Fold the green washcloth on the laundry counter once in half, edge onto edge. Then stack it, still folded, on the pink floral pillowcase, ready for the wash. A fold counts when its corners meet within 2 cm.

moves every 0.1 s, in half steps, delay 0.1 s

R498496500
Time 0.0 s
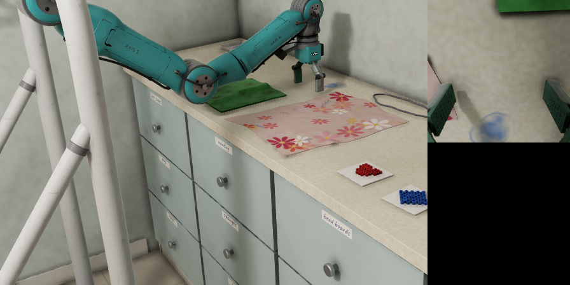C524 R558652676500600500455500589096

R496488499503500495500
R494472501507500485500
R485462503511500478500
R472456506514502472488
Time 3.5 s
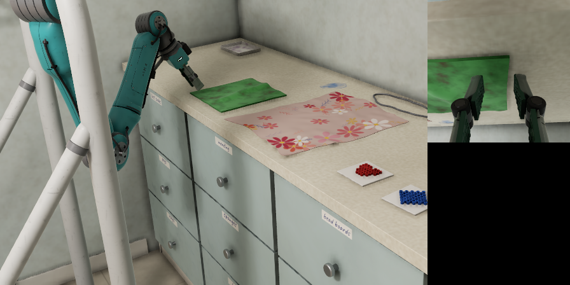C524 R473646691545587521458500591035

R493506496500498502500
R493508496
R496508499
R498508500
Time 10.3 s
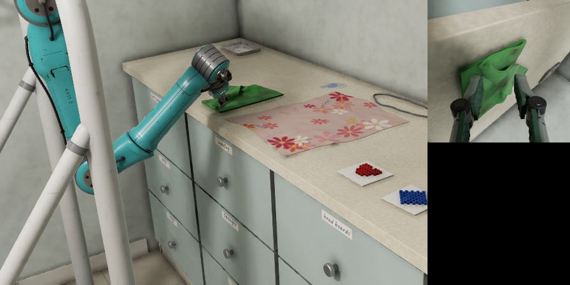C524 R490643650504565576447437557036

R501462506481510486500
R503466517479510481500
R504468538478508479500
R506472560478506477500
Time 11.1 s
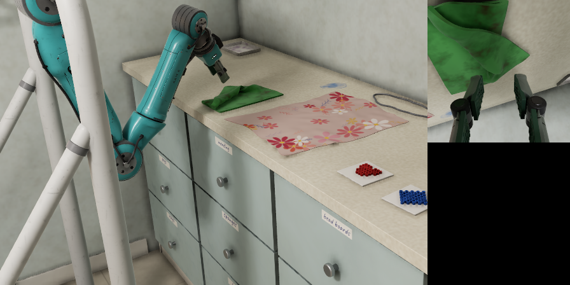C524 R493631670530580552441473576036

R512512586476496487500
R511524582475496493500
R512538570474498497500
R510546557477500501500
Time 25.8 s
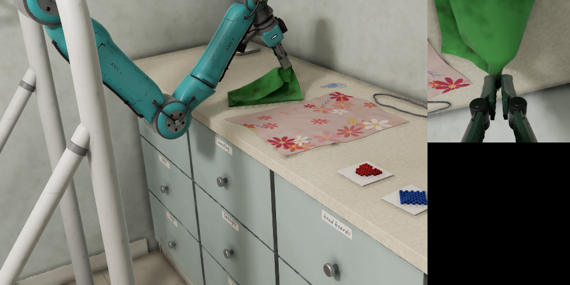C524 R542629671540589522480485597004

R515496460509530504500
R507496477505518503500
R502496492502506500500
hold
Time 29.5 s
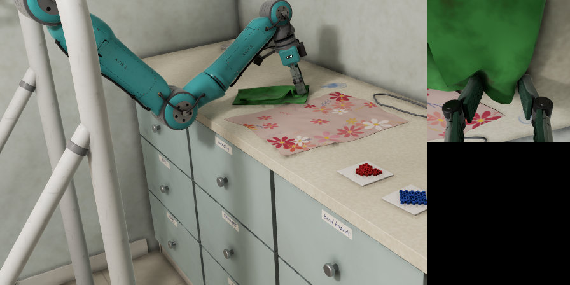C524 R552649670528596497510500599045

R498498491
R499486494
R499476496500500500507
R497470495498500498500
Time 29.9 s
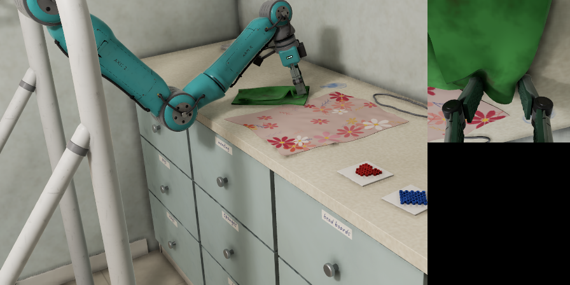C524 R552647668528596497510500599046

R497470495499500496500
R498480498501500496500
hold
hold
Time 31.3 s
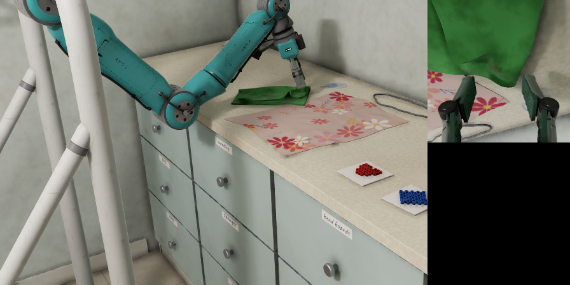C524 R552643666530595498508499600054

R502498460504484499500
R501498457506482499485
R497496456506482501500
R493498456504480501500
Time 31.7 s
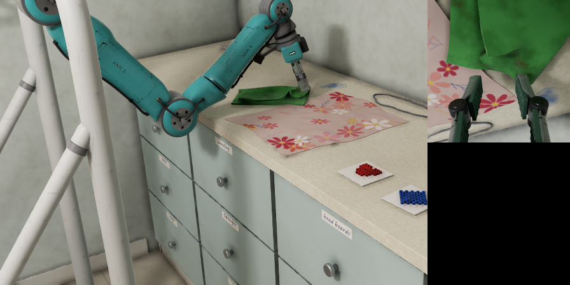C524 R552642658530595506495495600039

R490502459502480500500
R487508467502482502500
R486518479500486502500
R491526486500492502500
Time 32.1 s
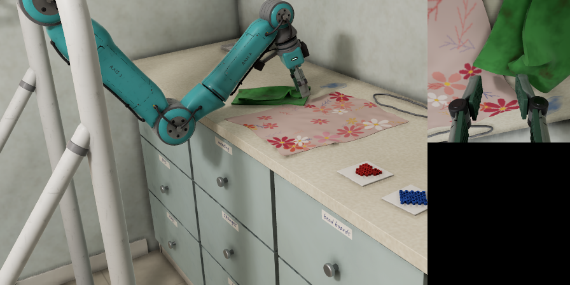C524 R550645650528595511482494598039

R495524495
R498516498500500500494
R498506498
R498500498500500500490
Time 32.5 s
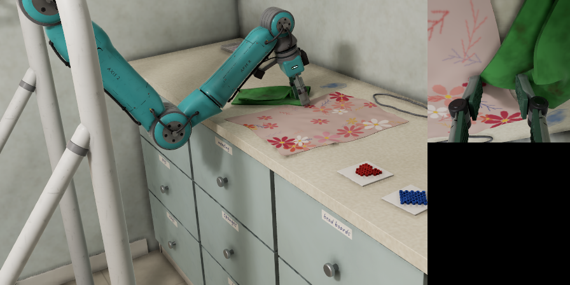C524 R549649650527595511480494598039

R499500496502500500490
R499498494504500501490
R499498494506498501490
R499500494506498501490
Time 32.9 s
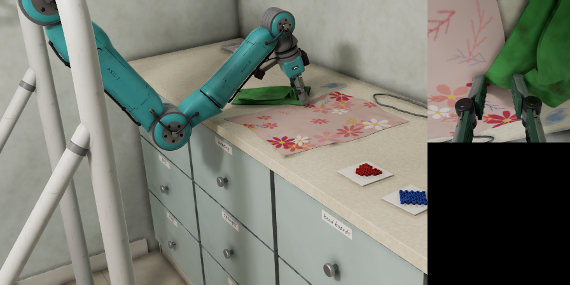C524 R549649649527595514479491597028

R500498492506498501500
R499498494506498501500
R499500496
hold
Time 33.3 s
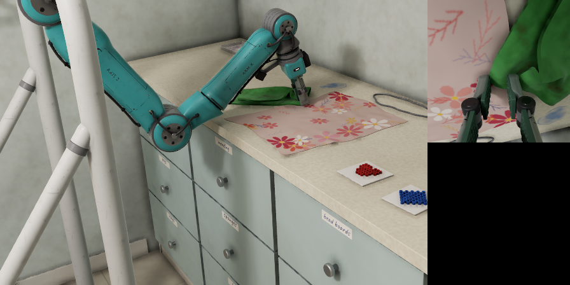C524 R549649648526595518478488597019

hold
R500484502495504497506
R498472508489508494514
R495474522490514492500
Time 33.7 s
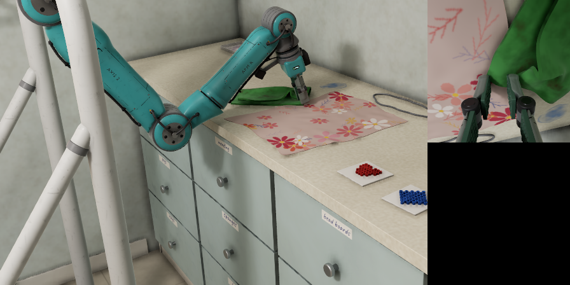C524 R550646648528595513481492598019

R493482531490518490517
R491490533491520494500
R488494528492520498500
R490496516496512499500
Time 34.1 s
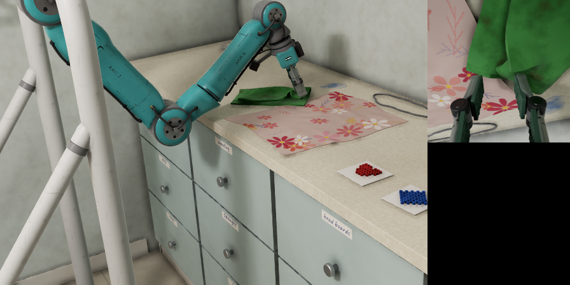C524 R548644655534594502496499600036

hold
hold
R502504500500508502500
R506510501499516504500
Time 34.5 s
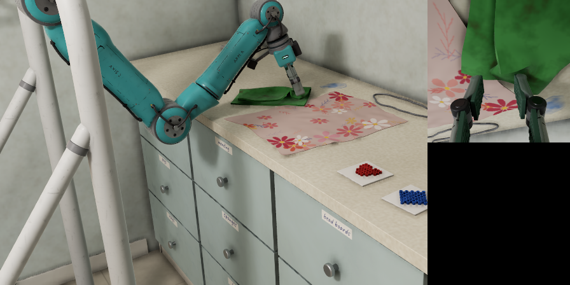C524 R548645656533594500500500600036

R504514501501514506500
R500516498
R498514498502502502500
R498508500500500502491
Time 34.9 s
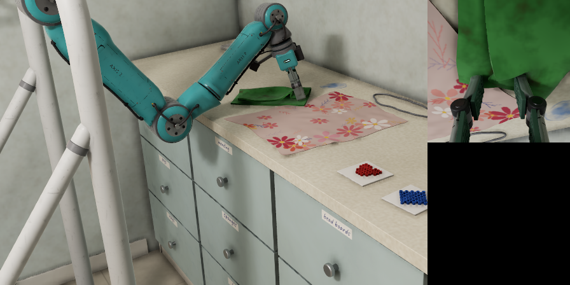C524 R549648656530595498506500600036

hold
R500500502500500500490
R499500504500500500490
R499500506500500500490
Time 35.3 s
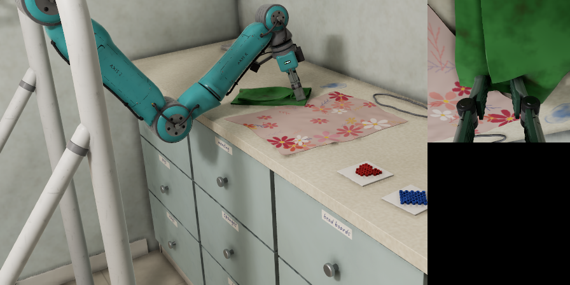C524 R549649657530596498506500600024

R498500508500500500490
R498500508500500500491
R498500508500500500493
R498500508500500500495
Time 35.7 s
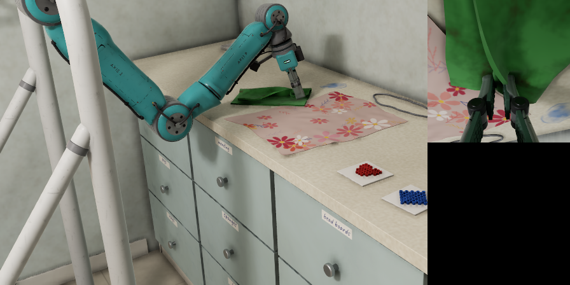C524 R549649659530595498506500600007

R499500506
R499502504
hold
hold
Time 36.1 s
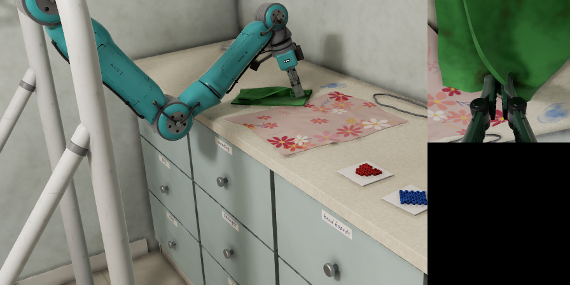C524 R549648660530595498506500600004

hold
R498478498501494496500
R497454493504486493500
R499446487510480490500
R499450484514474491500
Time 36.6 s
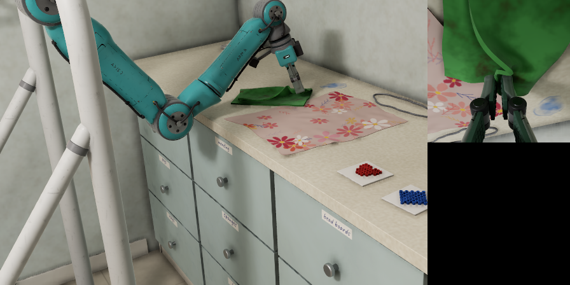C524 R549642659533594503499497600004

R498460479519472496500
R499470477520474500500
R499480475522472503500
R499490475522472505500
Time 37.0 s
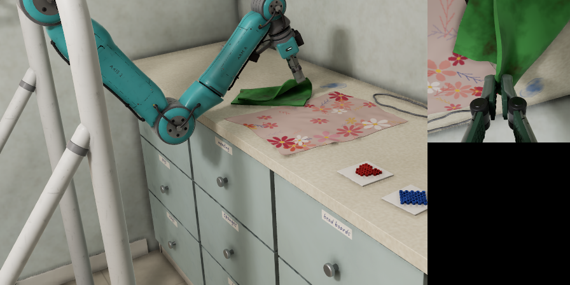C524 R549635655533592523479484596004

R499504475521472507500
R499514477521474508500
R497520477518476510500
R496522481514480509500
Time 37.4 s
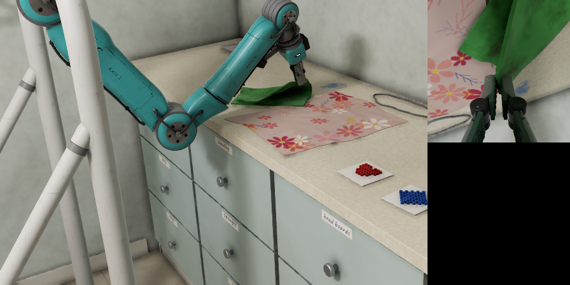C524 R549637650521588542462468586004

R498514489509488506500
hold
hold
hold
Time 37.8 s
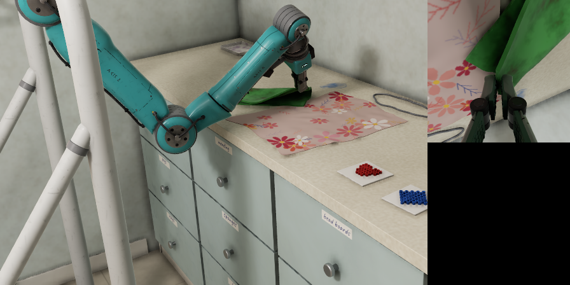C524 R549639648515586549457461581004

R496510489506492501500
R494522480511486504500
R495528483513486505500
R496526491509490504520
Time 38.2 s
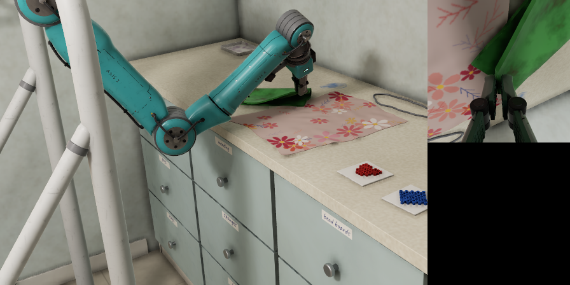C524 R548643645510584554452456576004

R497514495506496501500
R498500498502498500531
R500492498
R500486498
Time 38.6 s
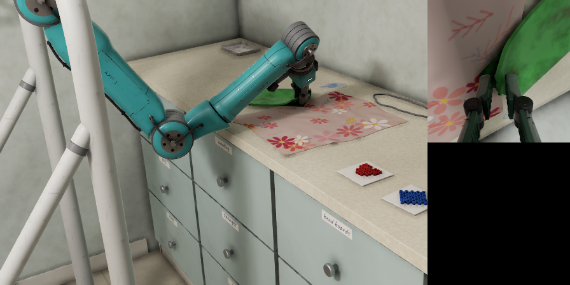C524 R548646644506582557450453573032

R501484494
R502482492500502498507
R498482498495510497500
R497482505489520496507
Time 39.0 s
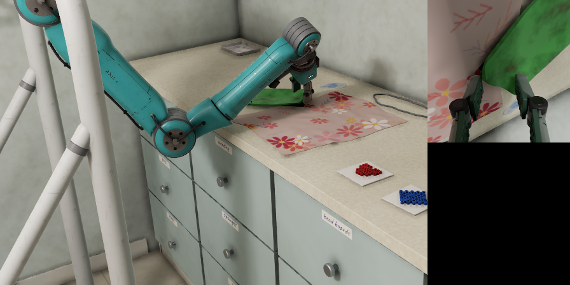C524 R549643643508582556451454574043

R497484514485526495500
R499486516483530494500
R497490516483530494500
R497494516482530496503
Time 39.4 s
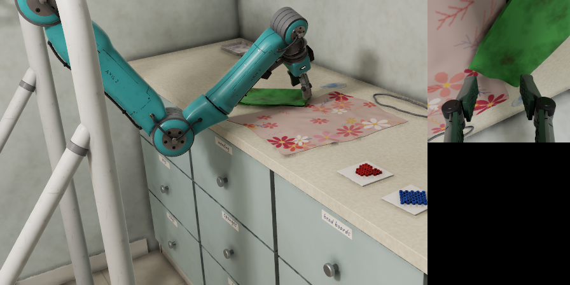C524 R549640646521588543467465587049

R498498518482532496500
R498498520482532496500
R497498522482530496500
R497498522482530496500
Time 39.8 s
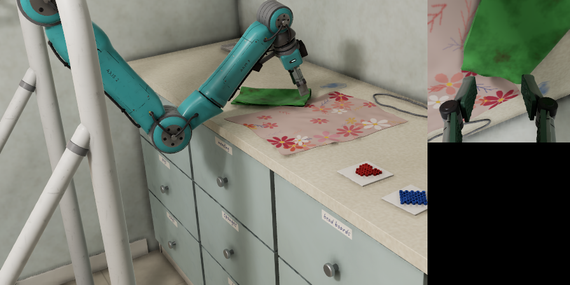C524 R548640650532591525488478597052

R499500522482532496500
R499498522482532496500
R499498524482532496500
R497500524484530497500
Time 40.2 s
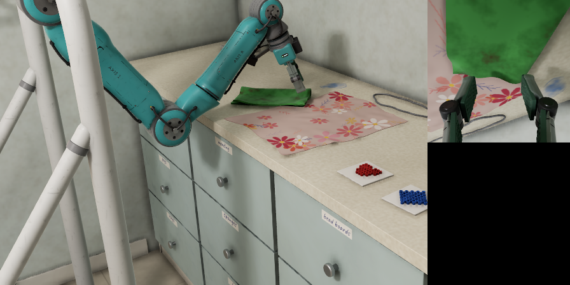C524 R548640655538592504512491599052

R498498520486524497500
R499498516488520498500
R498498510
hold
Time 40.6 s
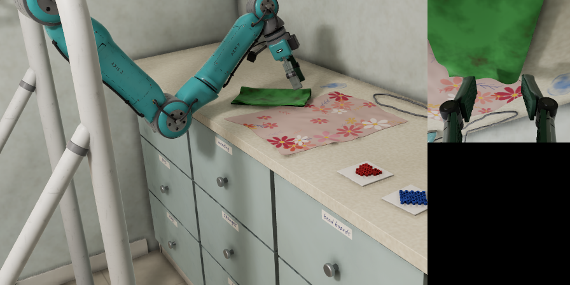C524 R548641660539591488529500596052

R498498498500500500500
hold
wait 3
R501498496
hold
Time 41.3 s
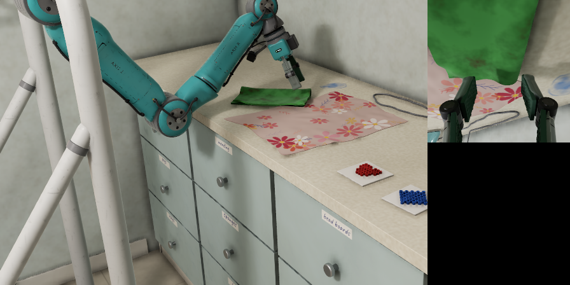C524 R548641660539591488529500596052

hold
hold
R495502493502500502500
R493510484
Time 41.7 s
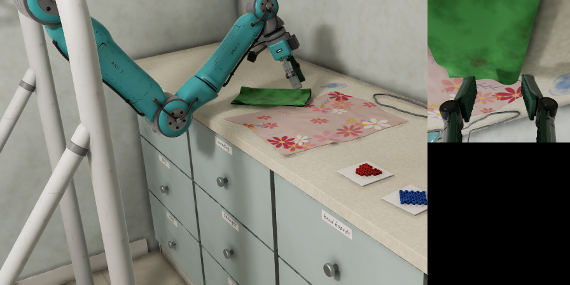C524 R548641659539591488529500596052

R495520487503498505500
R495526495502498509500
R497526497502500509500
R498524498502500509500
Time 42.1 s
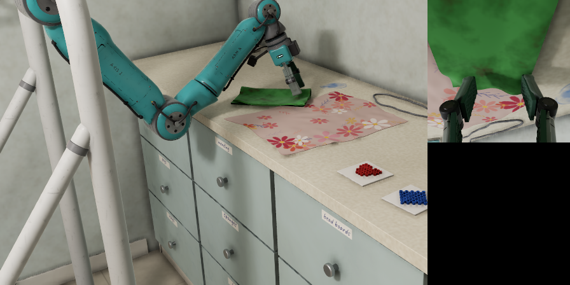C524 R548646657534593490528500596052

R498520500504500509500
R498514500503500507490
R497506497501500504490
R497504497502500502490
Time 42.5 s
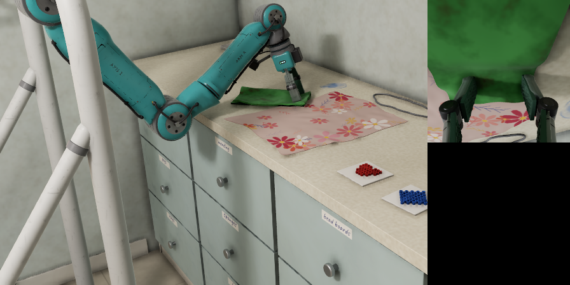C524 R548649657529595491528500596052

R495504495
R495504495500500500490
R495506493500500500490
R494504491502500500490
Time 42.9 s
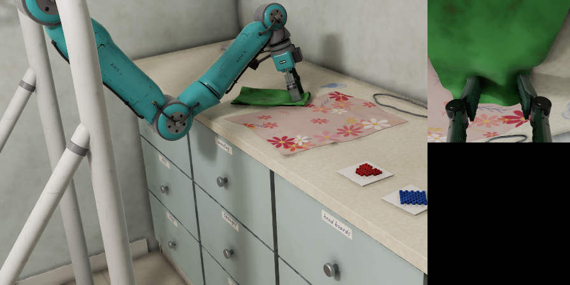C524 R547649656528595491528500596043

R494504491502500500490
R494504491
R494504491500500500490
R496506489500500500490
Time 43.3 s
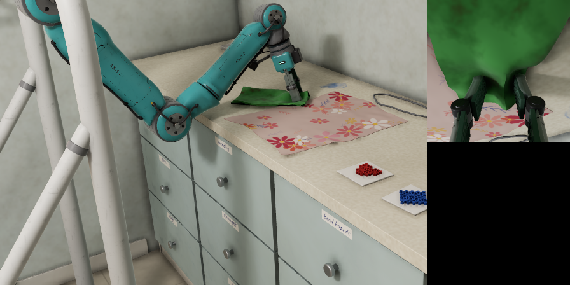C524 R547649655528596492528500596031

R496506489500500500490
R496506491500500500490
R496506489500500500490
R496506489500500500492
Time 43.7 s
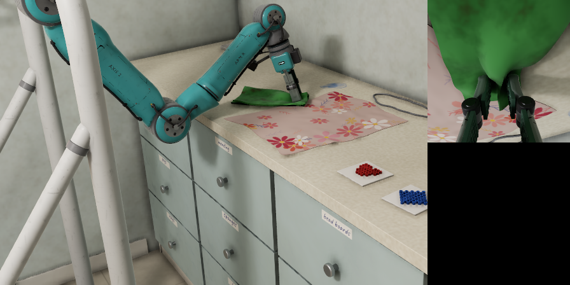C524 R546649653528595492528500596013

R495506493500500500494
R497506495500500500495
R497506495
hold
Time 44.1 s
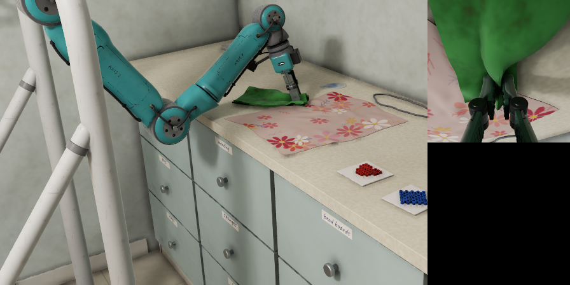C524 R546649652529595492528499596007

hold
hold
R499494496504498493500
R499482496507496487500
R501472494507496485500
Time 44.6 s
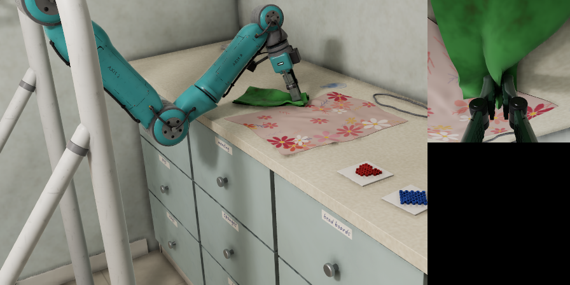C524 R546647652533594495527496596006

R503466495505498487490
R506468493502502490500
R508472491502504492500
R505480495501504494500
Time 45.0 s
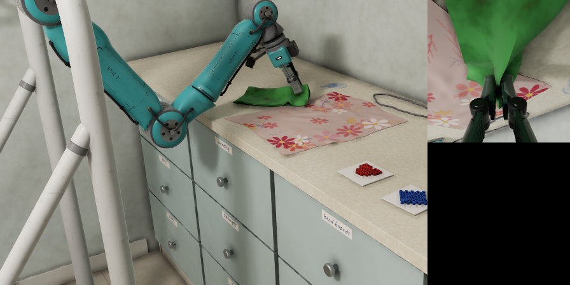C524 R547641650541591497527491596005

hold
hold
hold
hold
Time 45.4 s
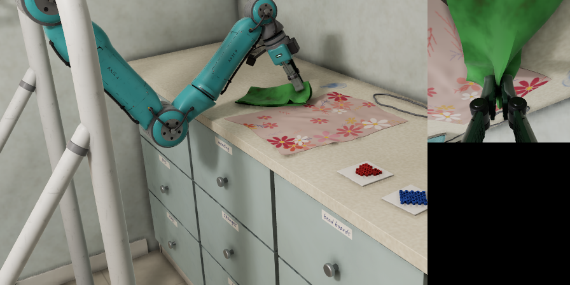C524 R548640650542591497528491596005

hold
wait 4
R504480482505510497500
R508464461508520493500
R510468441510528492500
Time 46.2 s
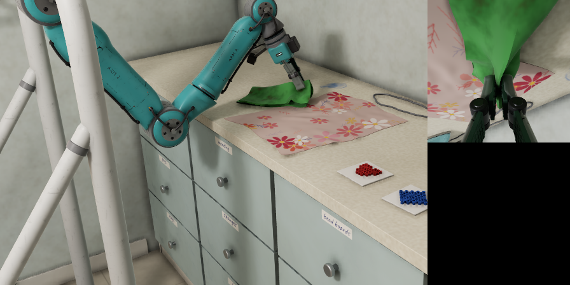C524 R549636646543590496534487593005

R511482431512534492500
R509490420509536494500
R508494416508536493500
R508498416508534493500
